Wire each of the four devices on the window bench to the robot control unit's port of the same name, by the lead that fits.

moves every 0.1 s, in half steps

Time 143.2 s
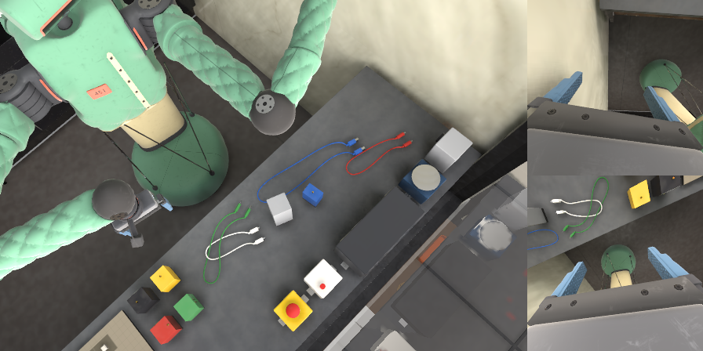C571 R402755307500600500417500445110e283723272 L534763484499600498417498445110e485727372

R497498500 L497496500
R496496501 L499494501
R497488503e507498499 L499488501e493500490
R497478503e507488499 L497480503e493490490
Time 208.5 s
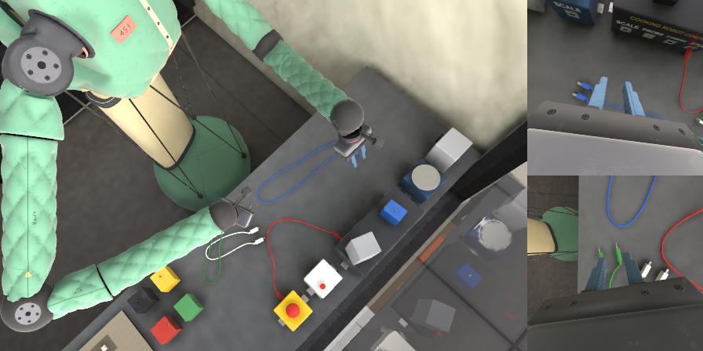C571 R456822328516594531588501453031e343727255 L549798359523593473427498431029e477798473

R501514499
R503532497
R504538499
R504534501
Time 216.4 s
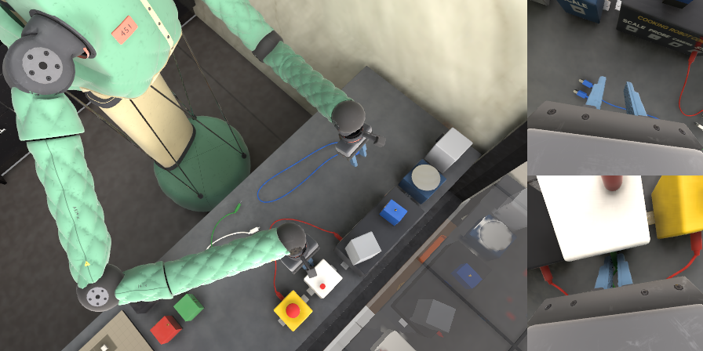C571 R508824281524594474427500431018e374749265 L550799361523594477434498425034e476798472

R496494504 L513520538507454510500
R493480507 L516524541506446511500
R492462511 L515526539506446511500
R487446516 L513530538506446514500
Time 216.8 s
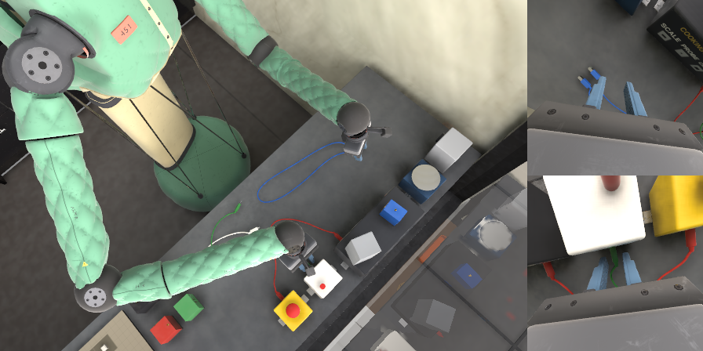C571 R507821282524594474427500431026e373747264 L554805369522597489465498407034e472800468

R485442519 L510530535504448513500
R486448517e501482490 L510532535503446514500
R490460513 L510530532502446513500
R496476507 L510532532500446514500
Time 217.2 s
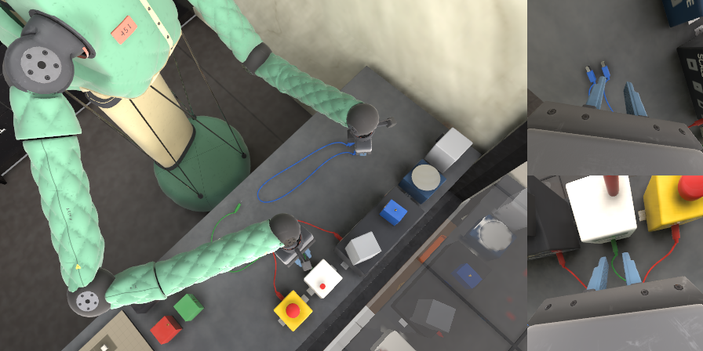C571 R504811285524594474427500431026e371743262 L556812376514599498503498400034e466801462

L507534530499448513500
L507534530497450511500
L509530525497454511500
L507524521497462509500
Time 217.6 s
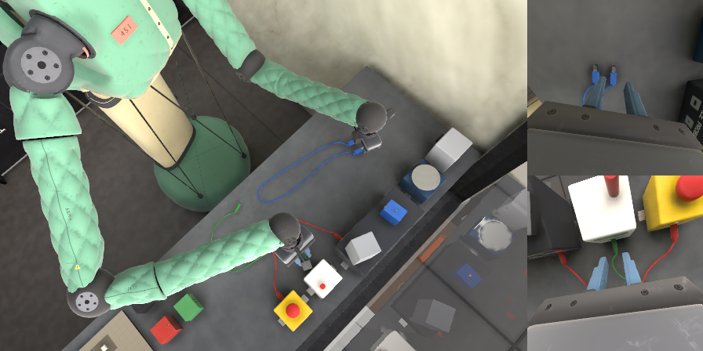C571 R504810285524594474427500431026e371743262 L558819382505600500539498408034e461802455

L503516514497474506500
L500506508497486503500
hold
hold
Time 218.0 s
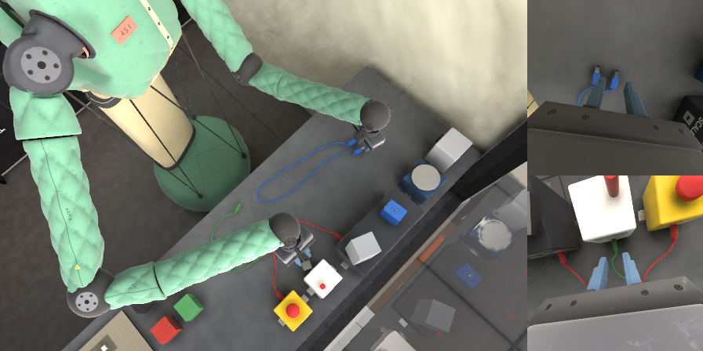C571 R504810285524594474427500431026e371743262 L558822383502600499550498413034e459802453

L500498503
L500500503
L500514500500502500500
L499528499
L497536500500502500500
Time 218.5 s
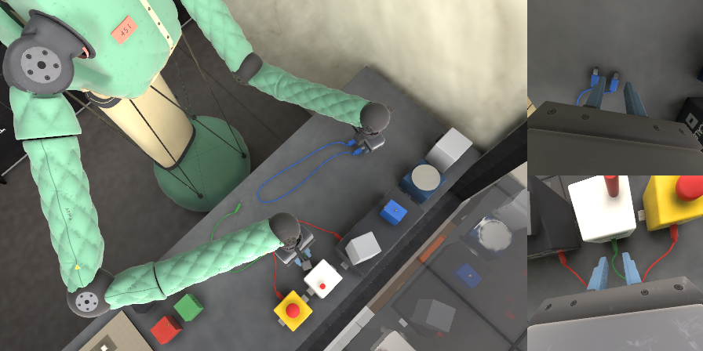C571 R504810285524594474427500431026e371743262 L559825383502600499549499413034e459803454

L499532501e507498504
L500530503
L500528503
L499518501
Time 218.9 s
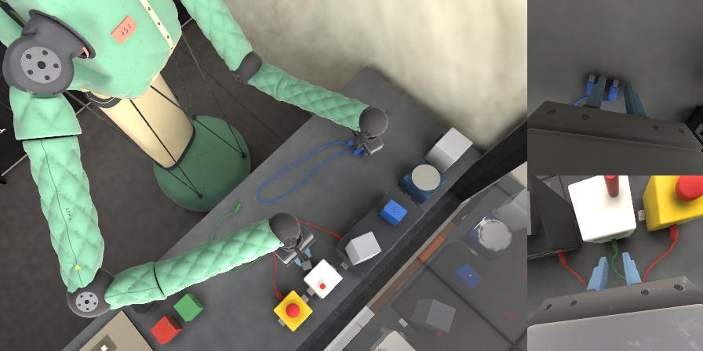C571 R504810285524594474427500431026e371743262 L559832383502600499549499413034e458803455

hold
L499496501
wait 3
R499496504500500500506 L500498503500500500466
hold
